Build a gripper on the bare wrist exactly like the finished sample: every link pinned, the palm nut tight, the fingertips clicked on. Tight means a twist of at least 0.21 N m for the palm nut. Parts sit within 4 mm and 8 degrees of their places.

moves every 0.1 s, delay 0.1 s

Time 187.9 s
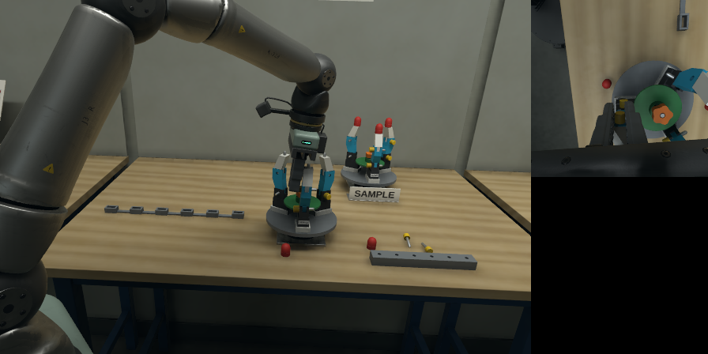C521 R518577438488599500500500600013e457492385

R500500500499500500509
hold
hold
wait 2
R497498500
R495496500
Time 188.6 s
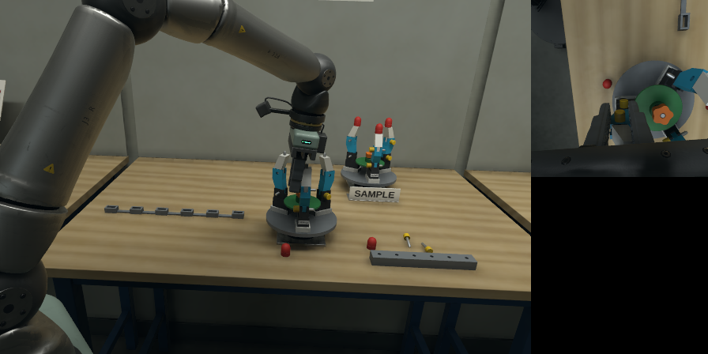C521 R518576438488599499501501600022e457492385

R495493500
R497489500
R498479500
R502469500501501500500
R512468500502507500500
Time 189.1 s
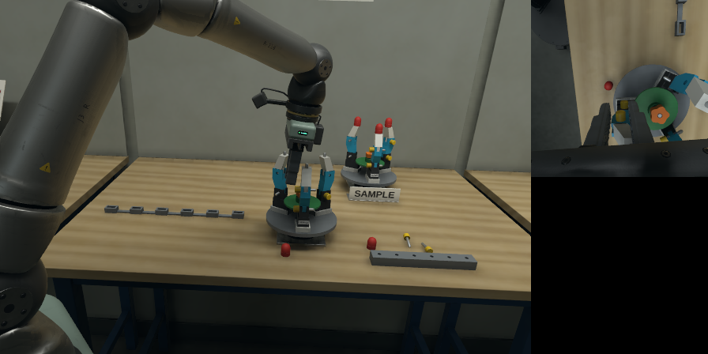C521 R517569438488599499501501600022e455490383

R524474500502514499497
R541493500503524498500
R554513500505533496500
R562531499505537495500
R564540499504537494500e528526518
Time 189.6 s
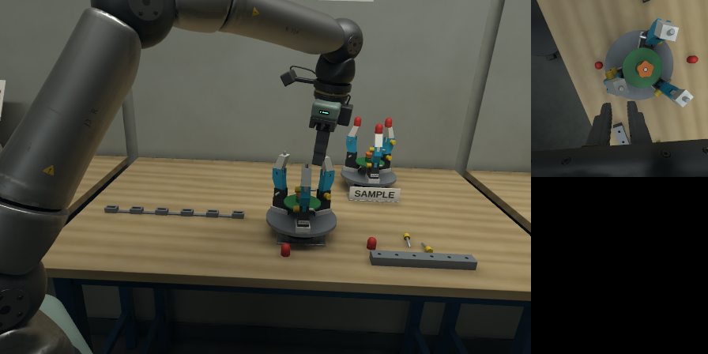C521 R537564437494599510542494591019e465496386

R566545499503538493500e529532521
R565546498503538492500e530536521
R565546497502538492500
R565546496501538492500
R561544496500535492500
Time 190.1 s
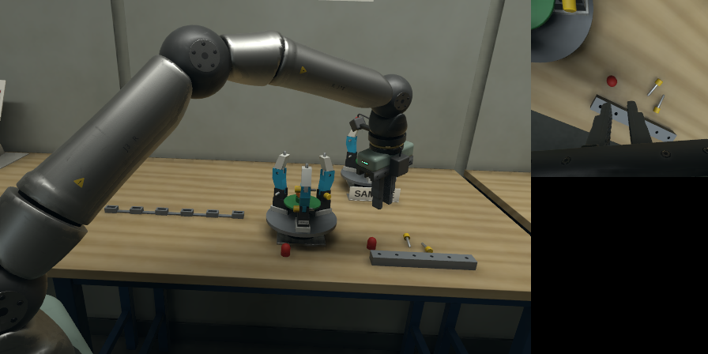C521 R573589436515598510590482540019e483519397

R553538496499531493500
R536526498499521495500
R519515499500511497500
R508505499500505498500
hold
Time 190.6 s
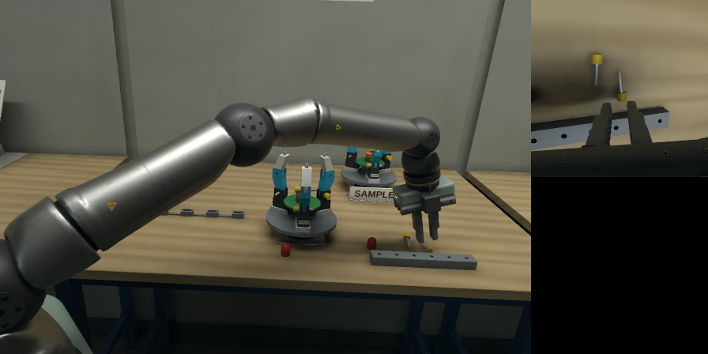C521 R593603433526597500597474502019e494539399

hold
hold
R501503500
R502507500
R503513500
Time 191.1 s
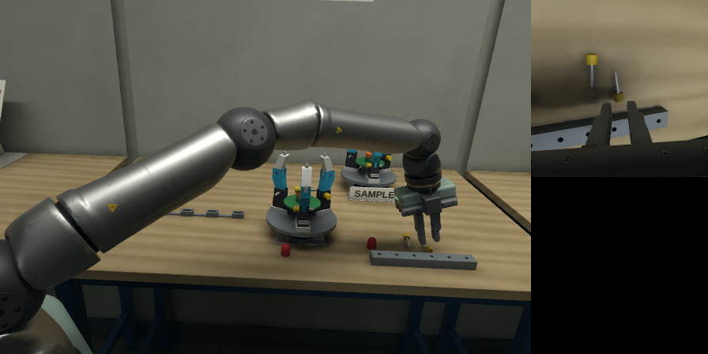C521 R593604434526597500597474501019e495540399

R504517500
R504515500
R503509500
hold
hold
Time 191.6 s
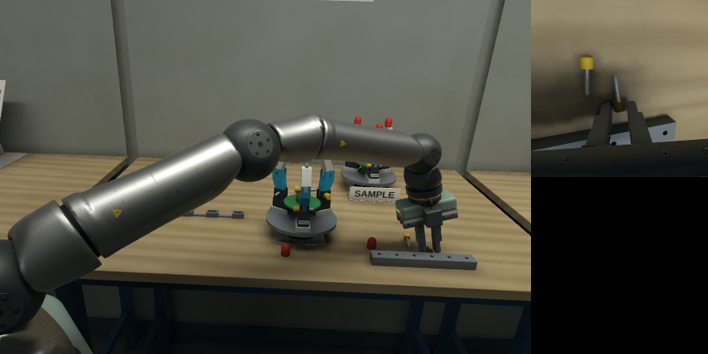C521 R595611434526597500597474501019e497544399

R500501500500500500481
hold
hold
hold
hold
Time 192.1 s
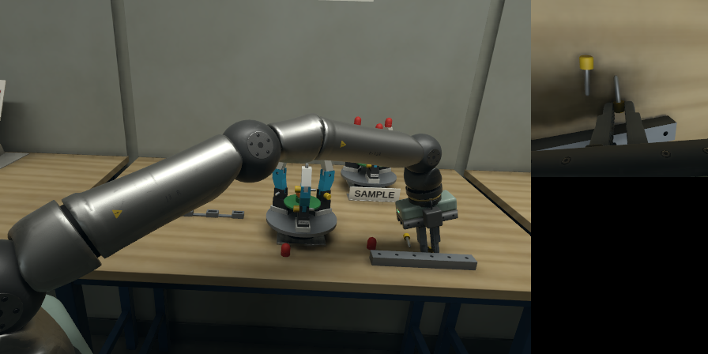C521 R595611434526597500597474501013e497544399

hold
R500498500
R500495500
R500486500
R499477500
R493470502501498501500
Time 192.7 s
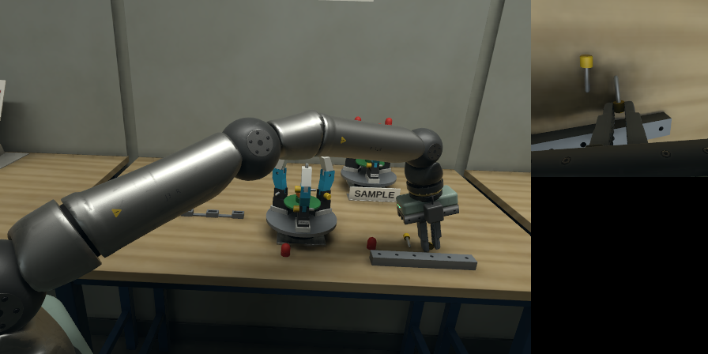C521 R595605434526597500597474501013e496542398

R484467505501496503500
R470465509502492505500
R457465512502489507500e473458503
R449464513502487509500e470459502
R447467514502486509500
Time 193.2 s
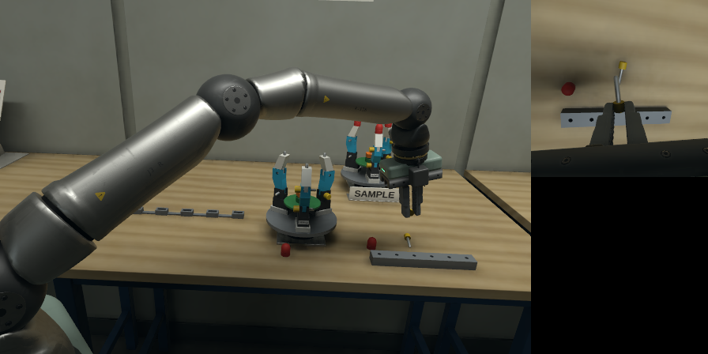C521 R577586439516599507597483517013e485522399

R447472514502486509500
R447479513501486510500
R453489512500487509500
R460498510500489507500
R473502507500493505500
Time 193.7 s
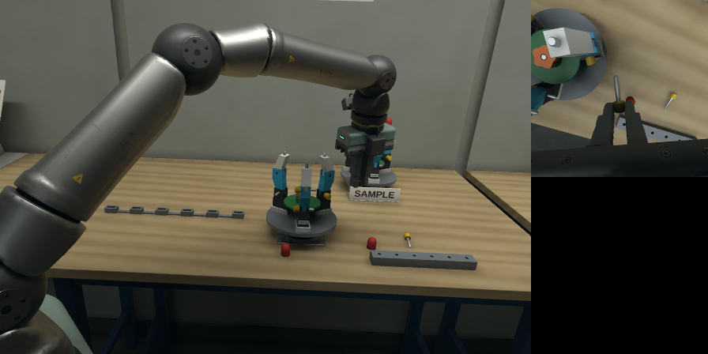C521 R550577446498599512592497540013e472508397

R487502504500497503500
R496502501
R499501500
R500500500
hold
hold
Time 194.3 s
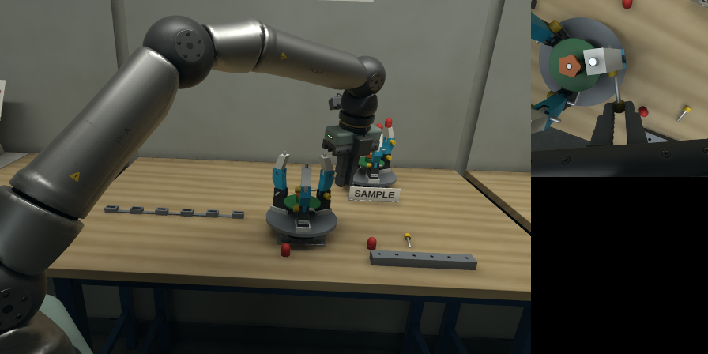C521 R546577447495599512591500542013e471507397

R500500501500499500500
R499500502
R498500503
R498500504
R498500505
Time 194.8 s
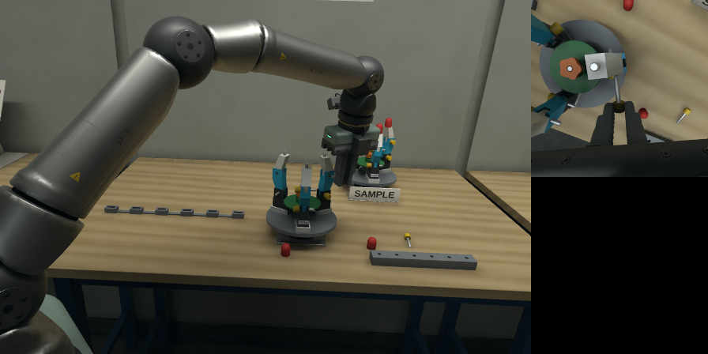C521 R546577449495599511590500543013e471507398

R497500505
R497500504
R498500504
R498500505
R497500505
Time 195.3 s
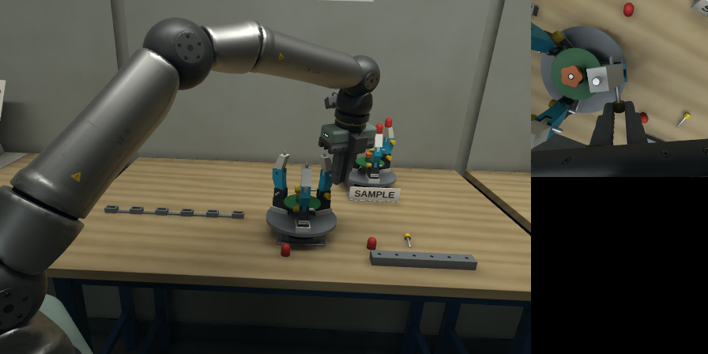C521 R545577451495599511590500543013e470508399

R497500505
R497500505
R498500505
R498499505
R497500505
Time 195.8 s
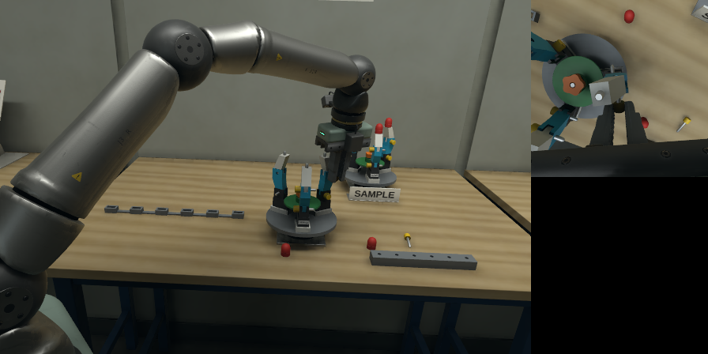C521 R543577454495599511590500543013e470509400

R497500505
R498500504
R498500504
R498500504
hold
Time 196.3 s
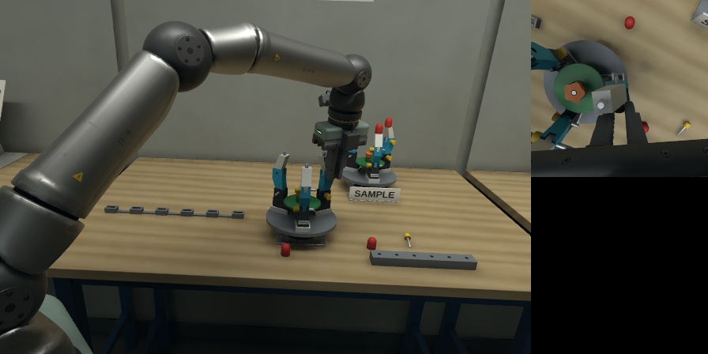C521 R542577456495599511590500543013e470509401

R500500500
R500500498
R501500498
hold
hold
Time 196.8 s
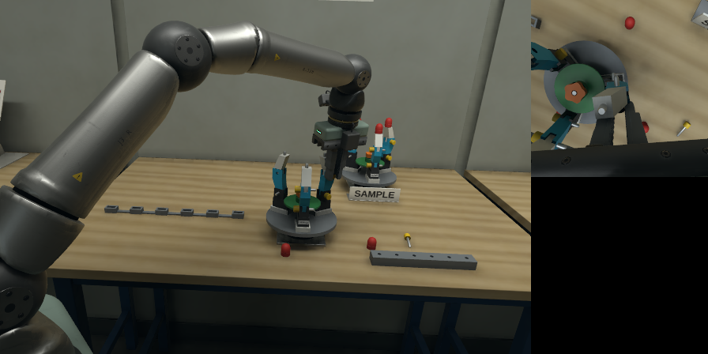C521 R542577456495599512590500543013e470509400

hold
R500500500500500500510
R500500500500500500509
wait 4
R501498498
R502495495
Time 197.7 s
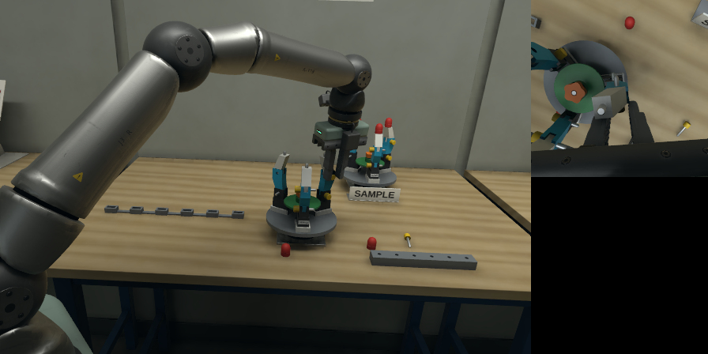C521 R542577456495599511590500543022e470509400

R502492495
R502490497
R504488499500501500500
R510488499500503499497
R526499498501509496500
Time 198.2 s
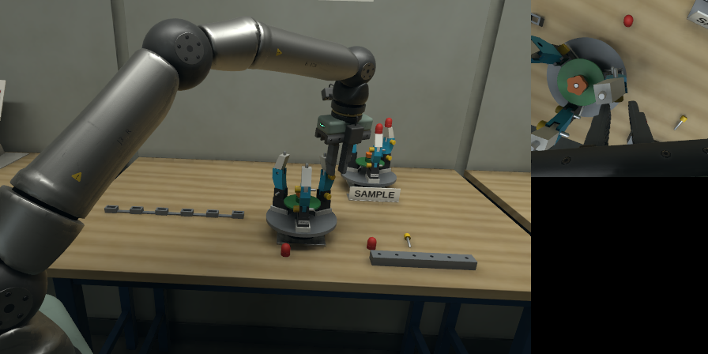C521 R544572454495599512591499542020e471509399

R543512497503515493500
R557527496503520490500e520526508
R563537495503522488500e524534512
R562544495502522489500
R555545494501519490500
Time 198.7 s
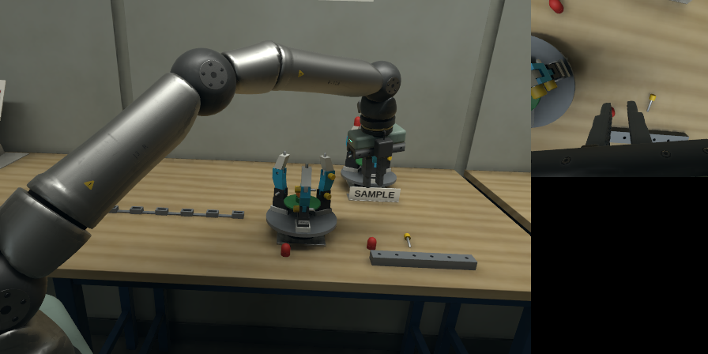C521 R571584451515598513598483510019e484525403

R537542497501513493500
R520536499501507495500
R509524499500503497500
R502514500
R500505500
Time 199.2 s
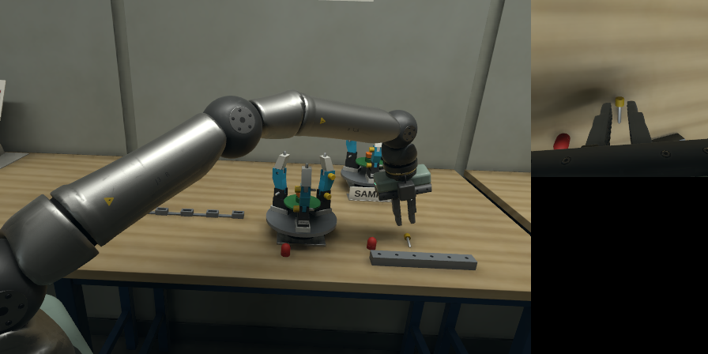C521 R586602450526596510596474493019e489536404

hold
hold
R501503500500503500500
R503507501500505500500
R505513502500505500500
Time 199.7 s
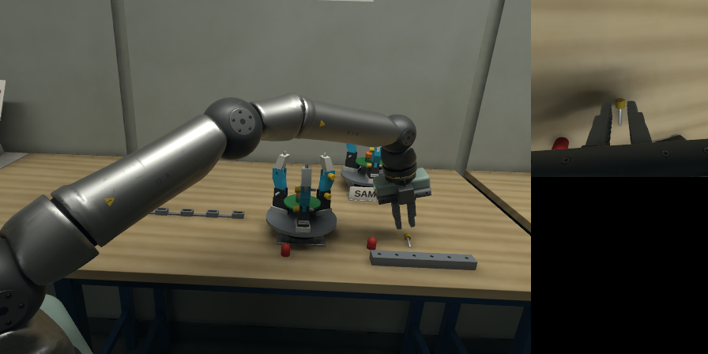C521 R586604450527596510596474491019e490538405

R506517502500504500500
R505515501
R503509501
hold
hold
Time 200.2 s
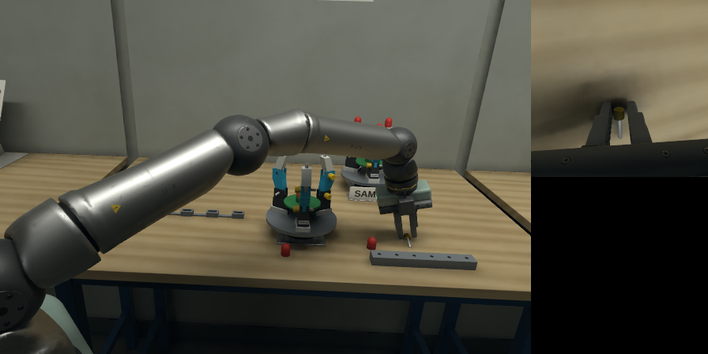C521 R588610450527596508596474486019e492544405

R500501501500500500481
hold
hold
hold
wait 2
R500497500
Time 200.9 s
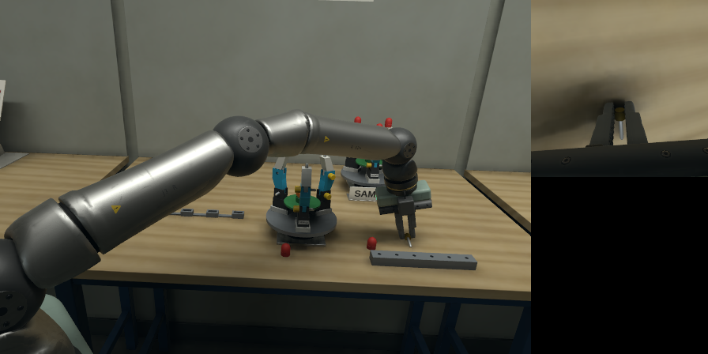C521 R588611451527596508596474486013e492544405

R500492500
R500479500
R498467500500501501500
R489459503500502502500
R478455507499504503500
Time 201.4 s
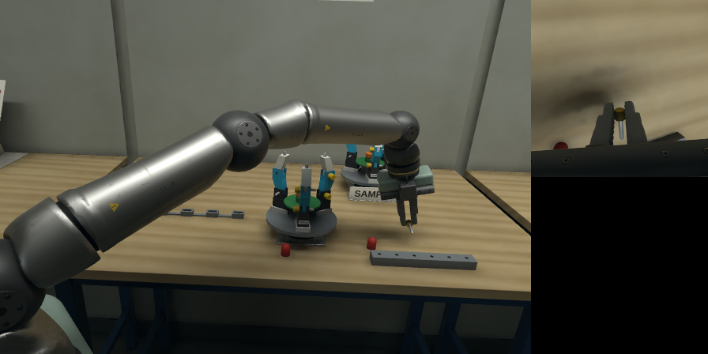C521 R586597451526596508596475485013e491539404

R462453513498507504500
R450453517498509506500
R443453518498509507500
R442454518498510507500e469476510
R441457519499510508500e471481509
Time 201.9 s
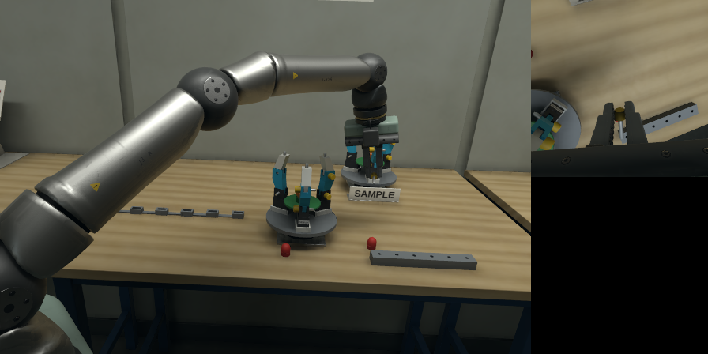C521 R560571460517599502594484470013e475523409

R441462520499510508500
R441476519499510508500
R442494519499510508500
R447514518499509507500
R455529516500508506500
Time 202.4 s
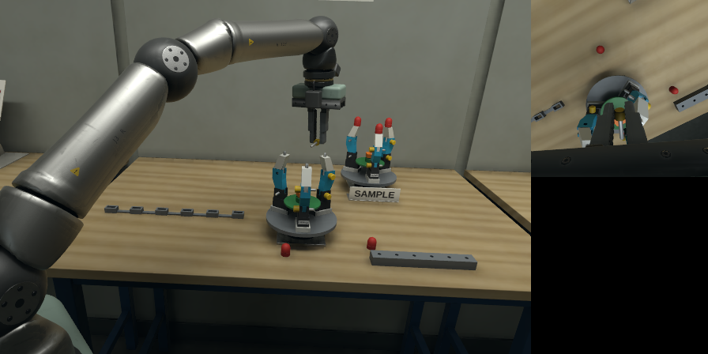C521 R529563471504600499588496453013e459514413

R470534510500505504500
R485532505500503502500
R495522502
R499512500
hold
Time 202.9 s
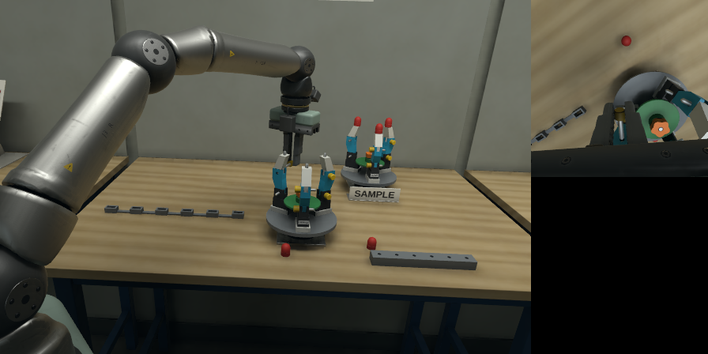C521 R520577474500600499585500448013e453513415

hold
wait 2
R500500499
R499500498
R498500496
R497500496
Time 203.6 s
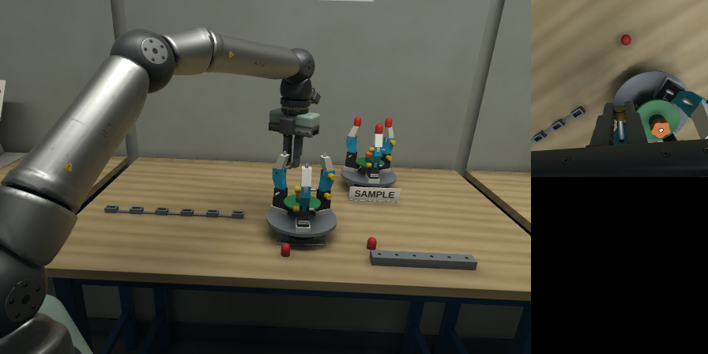C521 R520577474500600500585500448013e452512414

R497500496
R497500495
R498500495
R498500496
R497500496
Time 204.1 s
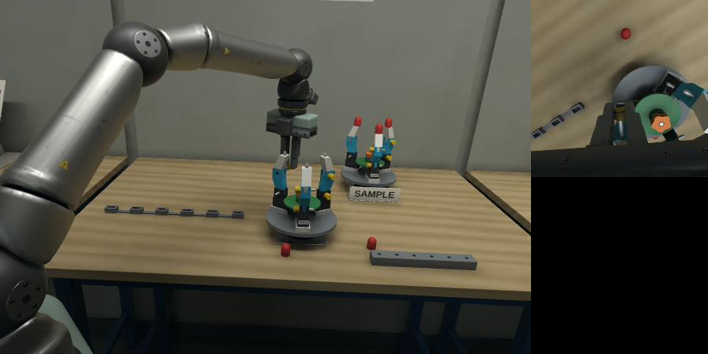C521 R518577471500600500585500448013e450509413

R497500495
R497500495
R497500496
R497500496
R497500495e495498500
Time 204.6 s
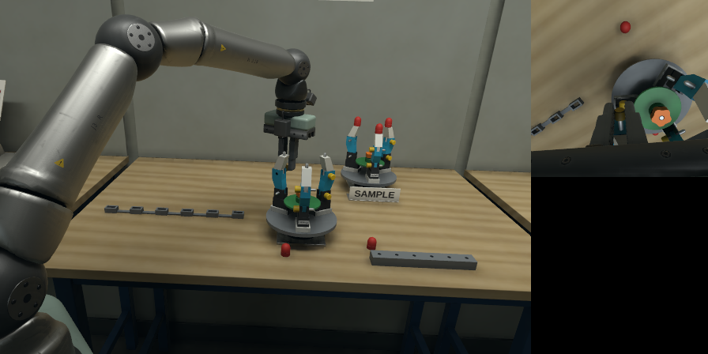C521 R517577469500600500585500448013e448506411

R497500495e495498500
R497500496
R498499496
R497499496
R498500497
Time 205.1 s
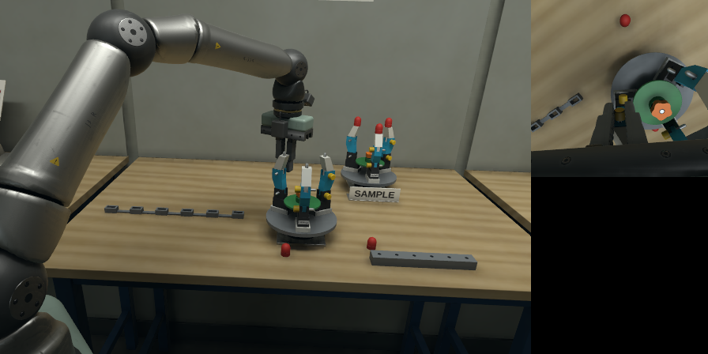C521 R515577466500600499585500448013e446505410

hold
R501500500
R501500501
hold
hold
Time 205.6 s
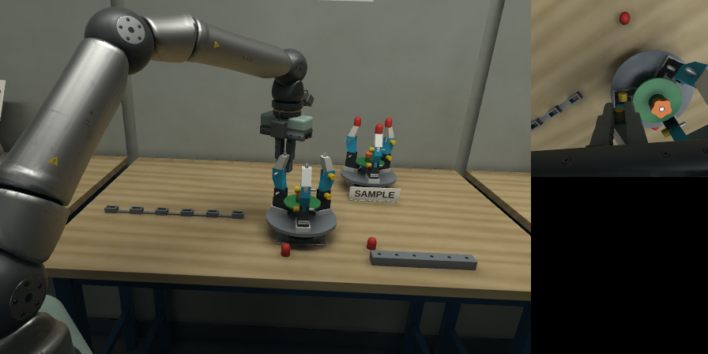C521 R515577466500600499585500448013e446505410

hold
R500500500500500500510
R500500500500500500509
hold
hold
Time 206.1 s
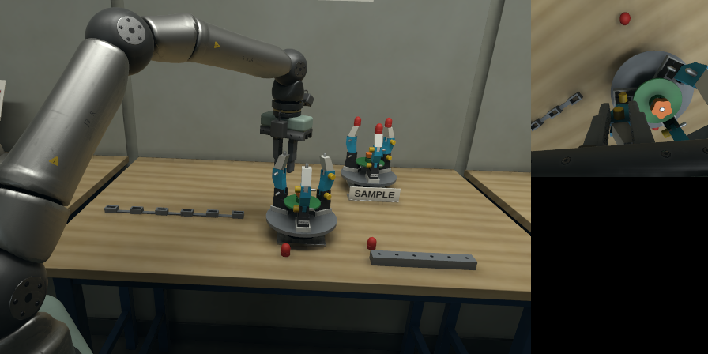C521 R515577466500600499585500448022e446505410

hold
hold
R502498503
R503495505
R502493504
R502490503
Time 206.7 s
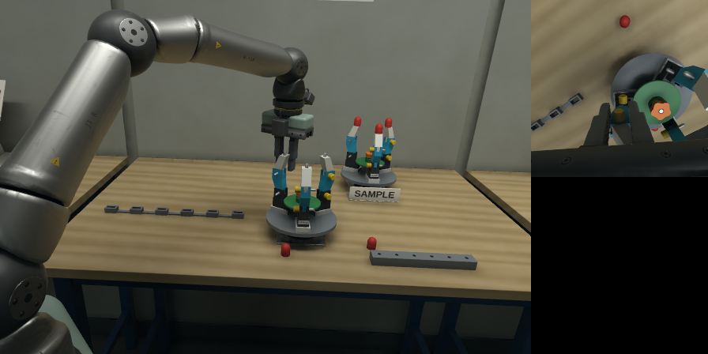C521 R516576467500600499585500448022e447506411

R503491504500499500500
R507495507501497499518
R517501518504494498500
R528507530506490497500
R534520537507487497500
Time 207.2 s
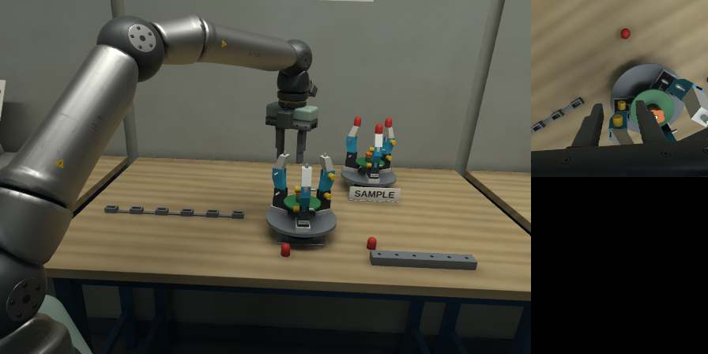C521 R522573474502600503589500454040e454512413

R534532537508487497500
R524541527506491498500
R513544515503496499500
R505541507502498499500
R502536501e497508507
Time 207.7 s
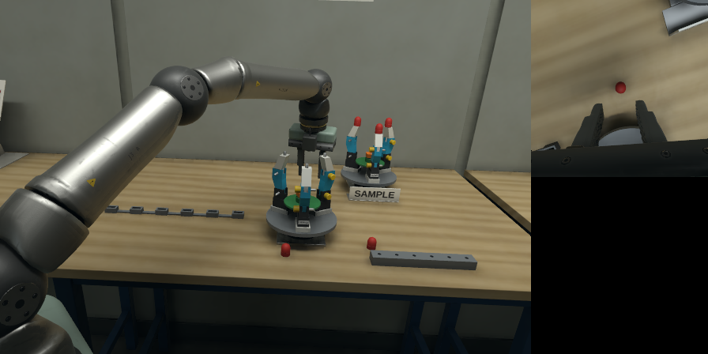C521 R535593488504599512595500469040e466529419

R499524500
R499513500
R500505500
hold
hold
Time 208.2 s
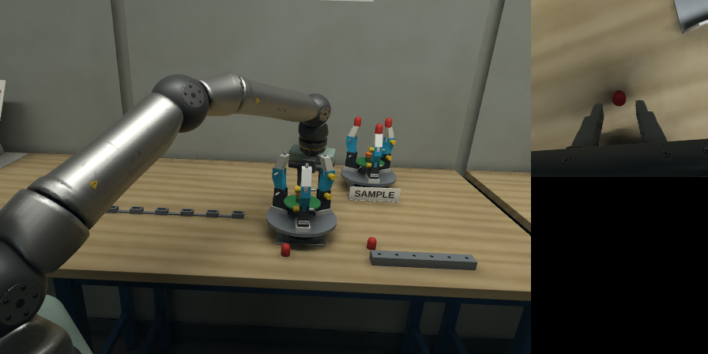C521 R535602488504599513595500470040e465530421

hold
R500503501
R501508501
R502515502500501501500
R502520503
R501518503500500500500
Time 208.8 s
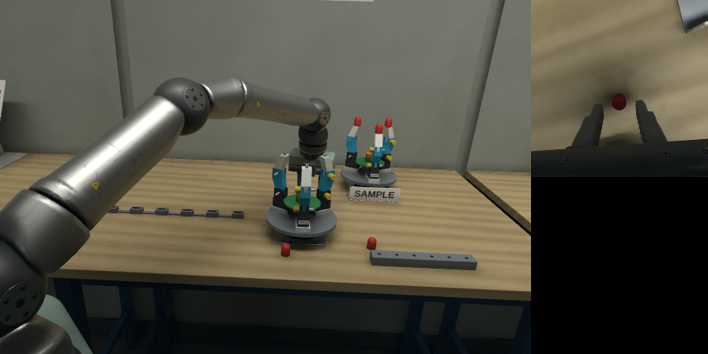C521 R535607488504599513595501469040e467534422

R500511502
hold
R500502500
hold
hold
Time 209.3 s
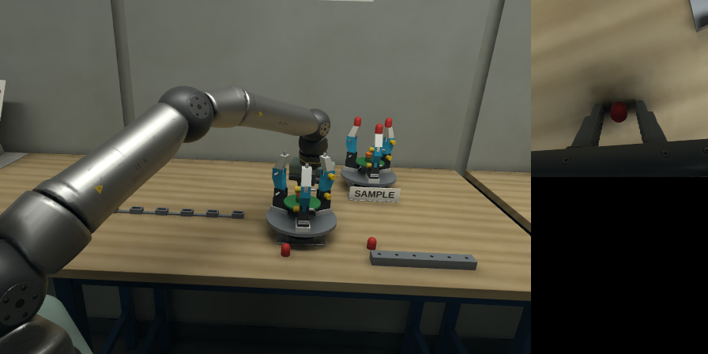C521 R535611489504599513595500469040e467535422

R500500500500500500460
hold
hold
hold
hold
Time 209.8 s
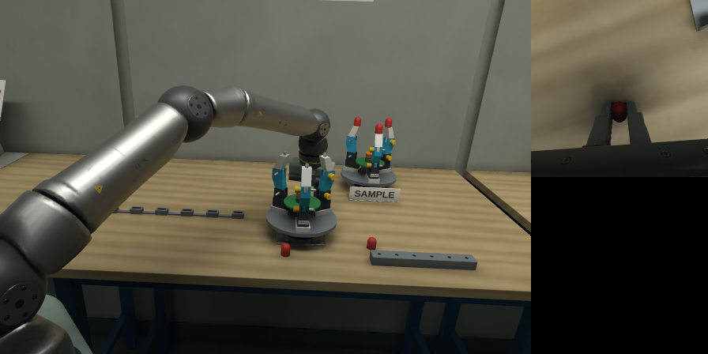C521 R535611489504599513595500469017e467535422

hold
R500496500
R500491500
R500479500
R500467500
R500458500
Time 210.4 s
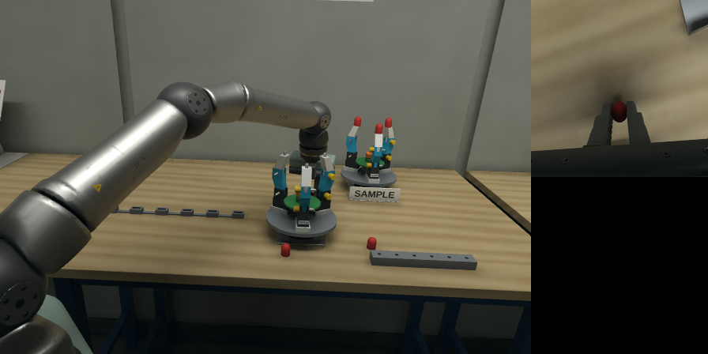C521 R535602489504599513595500469017e467532421

R500455499
R500454497
R501452492500501500500
R502453478500502500500
R503453463500504500500e486462482
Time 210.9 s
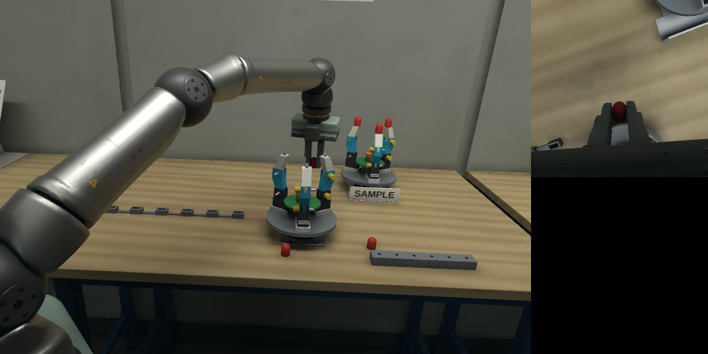C521 R536576484504599513595500468017e467523415

R504455451500505500500
R504461448499505500500
R503476455499504500500
R502491469499503500500
R502501484499502500500
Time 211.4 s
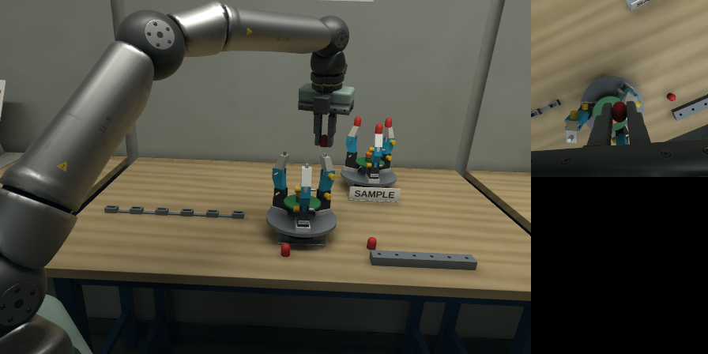C521 R537560461506599513592500460017e458504403

R501503494
R500503499
hold
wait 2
R501501500
R501503500501500499500
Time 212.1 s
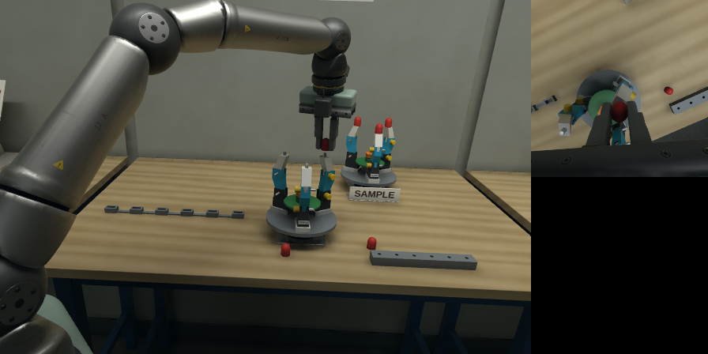C521 R537561459506599512591500459018e458503402

R501505501502500499500
R500505501
R500505500
R500505500
R500505500
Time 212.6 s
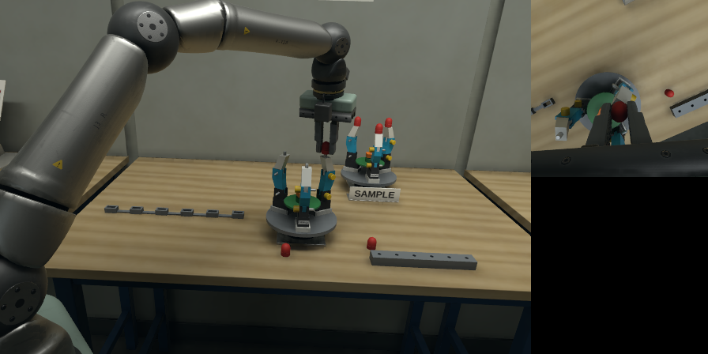C521 R537563459507599514591500459019e457503402

R500507501
R500508501
R500510500
R500510500
R501510501
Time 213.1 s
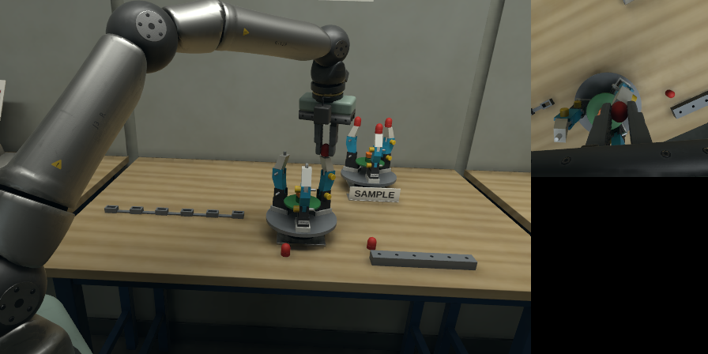C521 R537564459507599515591500459019e457503402

hold
R500504501
R500502501
R500500500
R501498500
